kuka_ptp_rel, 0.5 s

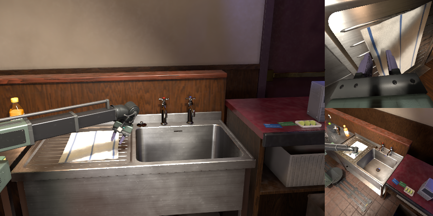R joints 59 170 172 15 -112 -55, 434 -554 364, 1 45 -89, 1 89 45, 36. Torso joints 676. Base. Camera -963 -677 966, 95 -8 -30, -9 -100 -1

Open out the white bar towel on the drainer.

PTP_REL {A1 -3.94, A2 -9.1, A3 -9.2, A4 -2.84, A5 6.22, A6 -7.12}
GRIP(43.6)
SET_torso({t1 -0.8})
